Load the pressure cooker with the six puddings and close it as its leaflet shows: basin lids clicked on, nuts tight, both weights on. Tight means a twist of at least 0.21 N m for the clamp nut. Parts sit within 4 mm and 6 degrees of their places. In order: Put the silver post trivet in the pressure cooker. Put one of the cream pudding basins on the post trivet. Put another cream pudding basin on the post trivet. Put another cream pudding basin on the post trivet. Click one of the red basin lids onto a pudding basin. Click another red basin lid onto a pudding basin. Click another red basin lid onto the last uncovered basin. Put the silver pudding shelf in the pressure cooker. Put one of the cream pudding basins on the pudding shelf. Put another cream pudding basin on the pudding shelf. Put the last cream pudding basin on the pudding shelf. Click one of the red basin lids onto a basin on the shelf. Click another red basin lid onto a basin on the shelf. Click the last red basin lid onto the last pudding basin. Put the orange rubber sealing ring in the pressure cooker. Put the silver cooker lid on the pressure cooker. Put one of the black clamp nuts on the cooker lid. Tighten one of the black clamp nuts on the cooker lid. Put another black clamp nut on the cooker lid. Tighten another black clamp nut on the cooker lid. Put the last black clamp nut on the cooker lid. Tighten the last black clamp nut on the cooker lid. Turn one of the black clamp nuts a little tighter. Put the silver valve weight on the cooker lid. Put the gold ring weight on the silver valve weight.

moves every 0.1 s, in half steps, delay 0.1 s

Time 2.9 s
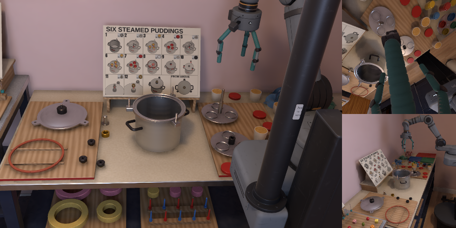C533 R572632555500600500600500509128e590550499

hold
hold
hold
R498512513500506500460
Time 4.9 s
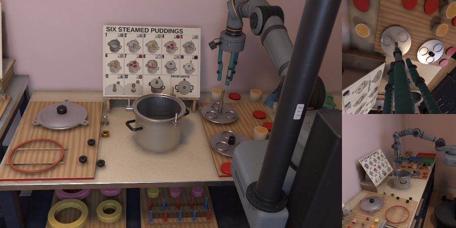C533 R571665586500600500590500457041e583583529

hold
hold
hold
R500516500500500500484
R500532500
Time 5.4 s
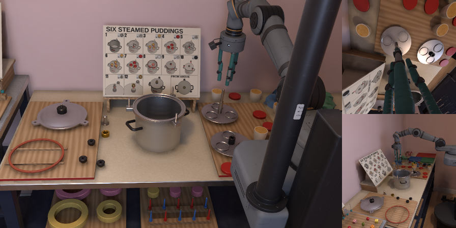C533 R571665586500600500590500457041e583583528

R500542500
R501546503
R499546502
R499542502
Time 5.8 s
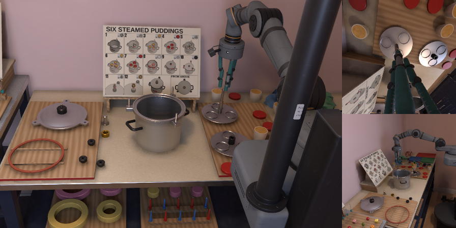C533 R571673586500600500590500457025e583586530

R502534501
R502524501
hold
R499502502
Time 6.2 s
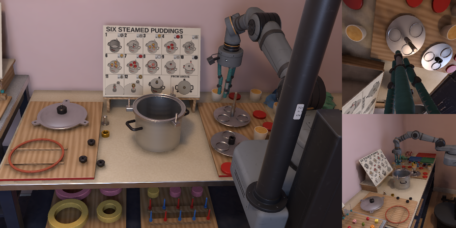C533 R571681586500600500590500457025e583589531

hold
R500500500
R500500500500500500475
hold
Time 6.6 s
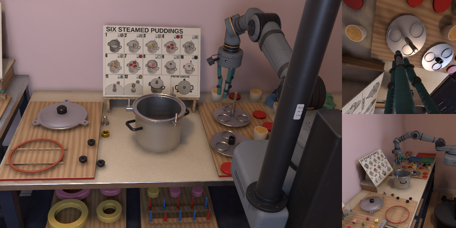C533 R571682586500600500590500457025e583590531

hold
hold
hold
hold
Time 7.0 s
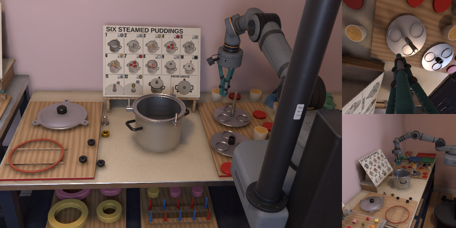C533 R571682586500600500590500457002e583590531

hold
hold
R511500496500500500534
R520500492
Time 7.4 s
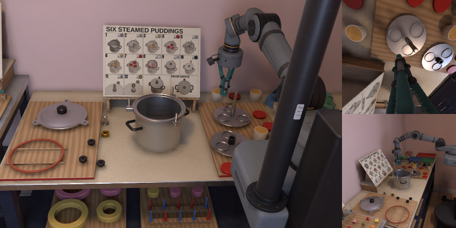C533 R571682586500600500590500457002e583590531

R524500492
R524500492
R522500491
R520500490
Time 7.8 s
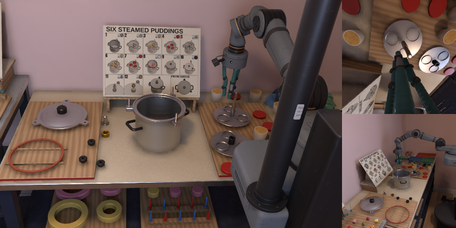C533 R576682584500600500590500457026e586586530

R522500491
R523500489
R522500491
R517498493
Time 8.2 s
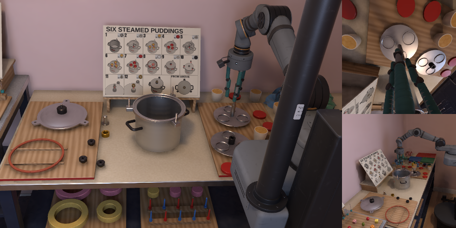C533 R581682582500600500590500457036e589583529

R509500495
hold
hold
R503500499500500500482
R504502500
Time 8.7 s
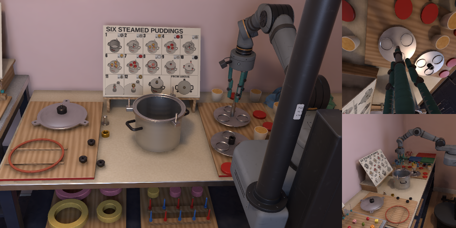C533 R583682581500600500590500457036e591581529

hold
hold
hold
hold
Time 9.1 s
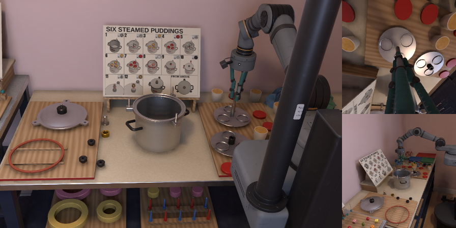C533 R583682581500600500590500457018e591581529

R500500500500500500491
hold
hold
hold
hold
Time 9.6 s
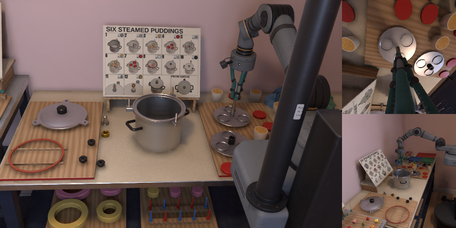C533 R583682581500600500590500457012e591581529

hold
R501486498
R502472501
R502468501
R500474500
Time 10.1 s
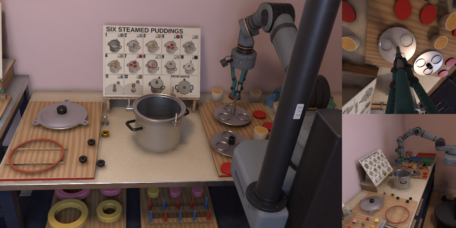C533 R584679581500600500590500457012e591580528

R500484500
hold
hold
R495480496
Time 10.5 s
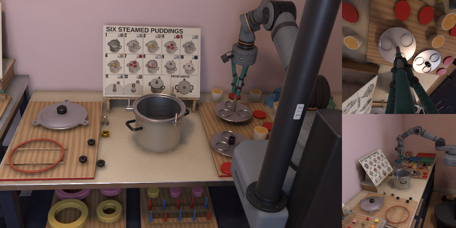C533 R584676581500600500590500457012e591578527

R492460494500502500500
R489442490500504500500
R487430489500506500500
R488424488500506500500
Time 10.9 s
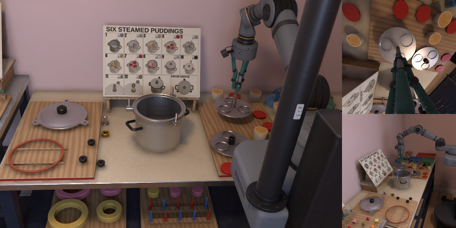C533 R582668580500600500590500456012e591574525

R489424486500504500500
R486422487500506500500
R483422490498506499500
R474428485498506499500
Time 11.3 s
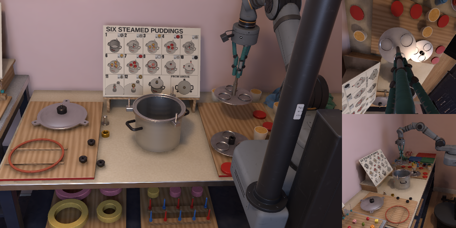C533 R580651577500600501588501452012e590567519

R465438481500506500500
R452448475500510500500
R443458471498512499500
R435476469498512499500
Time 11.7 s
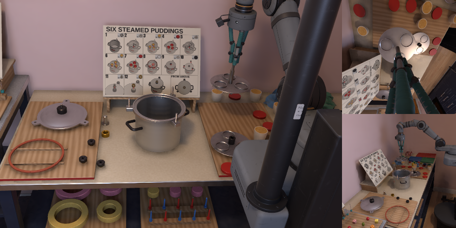C533 R572637573500600501585501447012e585563515

R431490467500512500500
R431496464500512500500
R431496464500512500500
R431498464500512500500
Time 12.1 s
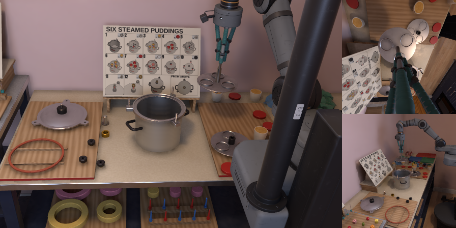C533 R557634566500600500579500439012e577560510

R428498465499512502500
R428496465499510502500
R428496465500510500500
R428498465500512500500
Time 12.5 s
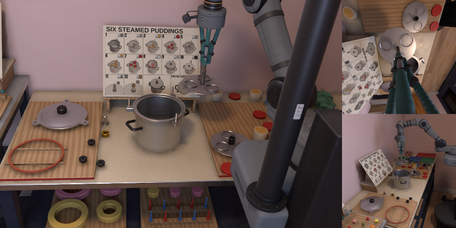C533 R541634559500600500573500432012e568559506

R428500465500512500500
R431500467500510500500
R431500469500510500500
R431498469499512502500
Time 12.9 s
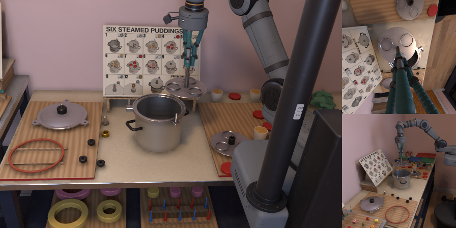C533 R525634551500600500567500426012e558560502

R429498468499512502500
R433498468500510500500
R440502469500510500500
R456516477500508500500
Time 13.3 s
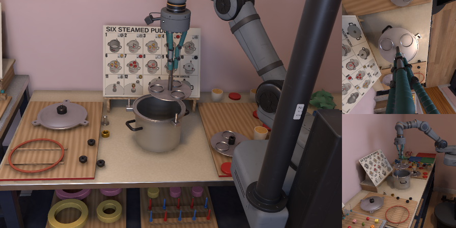C533 R510634545500600500560500420012e547563500

R475530488
R491532496
R500524500501500503500
R502510501
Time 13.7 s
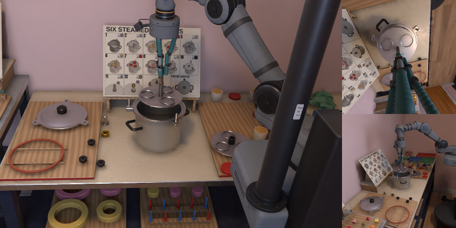C533 R503639541501600500558499418012e543565499

hold
hold
hold
R499514497500502500500
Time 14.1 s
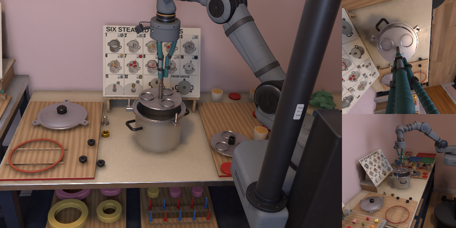C533 R503641542499600500557500418012e544565498

R496530494
R497538496
R498540499
R501542498e500512509
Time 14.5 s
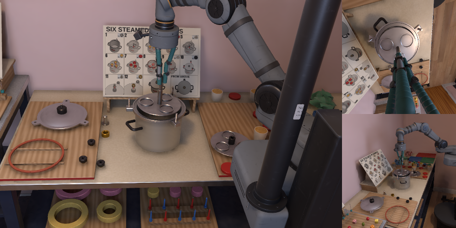C533 R502648541500600500557500418012e543565499

R499542497
R501542498
R501540498
R500540500500500500500
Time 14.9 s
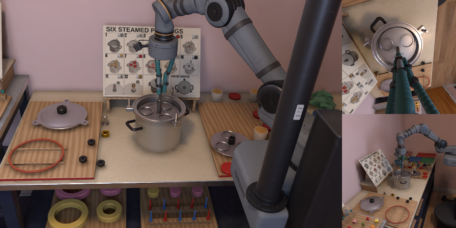C533 R502658541500600500557500418012e543568500

R502542501
R502542501
R502540501
R500542500
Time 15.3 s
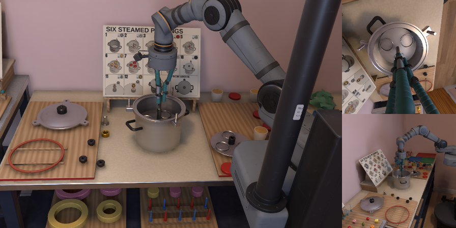C533 R502667541500600500557500418012e542571502

R497542501
R497540501
R498536499
R501530498
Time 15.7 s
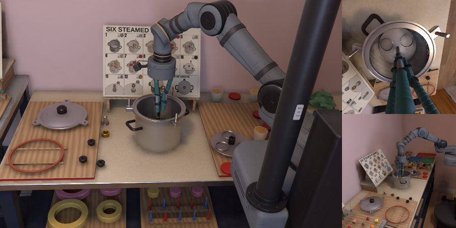C533 R502677541500600500557500418012e540575504

R503520499
R503508499
R501502498
hold
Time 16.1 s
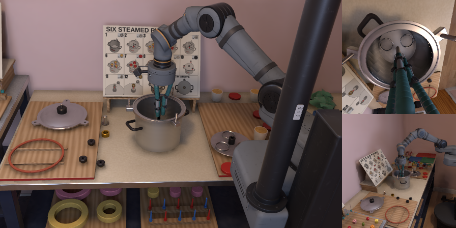C533 R502681541500600500557500418012e539578505

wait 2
R500500500
R500502500
R500504500
R500504500
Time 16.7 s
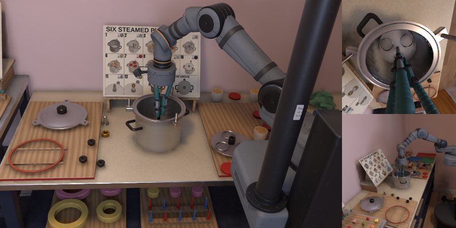C533 R502682541500600500557500418012e539578505

hold
R501502498
R501504498
R500504500
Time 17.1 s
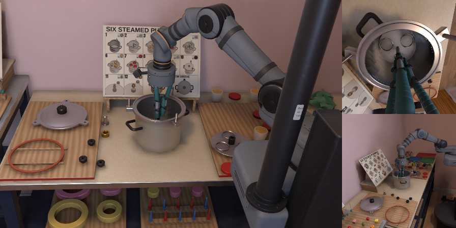C533 R502683541500600500557500418012e539578505

R501502503
R502502501
R500498500
hold
hold
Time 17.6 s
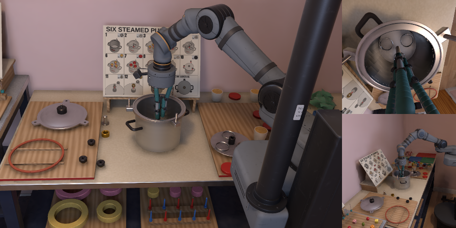C533 R502683541500600500557500418012e538579505

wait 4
R502500501
hold
hold
R500502500500500500518
hold
hold
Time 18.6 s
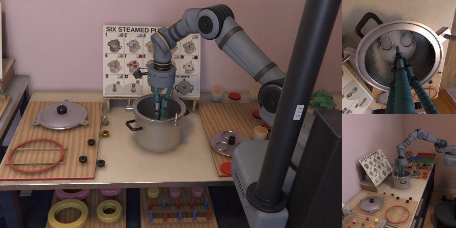C533 R502683541500600500557500418014e538579505

hold
hold
hold
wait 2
R501482498
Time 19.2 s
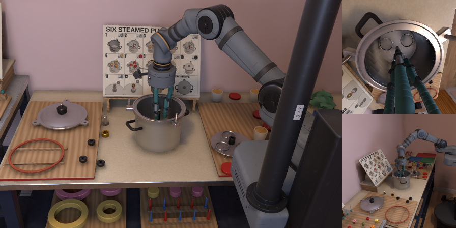C533 R502684541500600500557500418030e538579505

R501462498
R501444498
R500436500
R499436502
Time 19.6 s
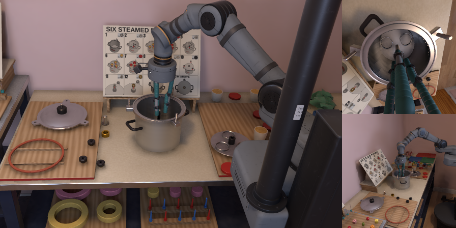C533 R502676541499600500557501418030e540575504

R499442502
R500464500
hold
hold
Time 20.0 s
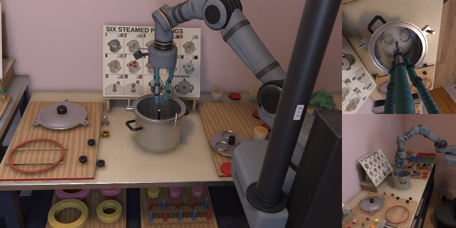C533 R502664541499600500557501418030e542570501

hold
R500484500
R502464501500500500540
R513446500500500500540
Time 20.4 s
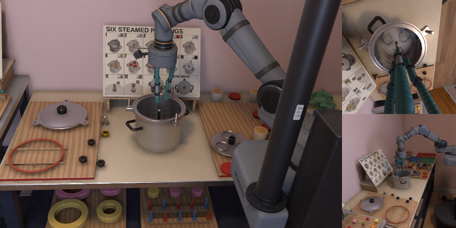C533 R502663541500600500557500418030e542570501

R529444499500500500540
R556466498500502500540
R581494497499502497534
R596508495
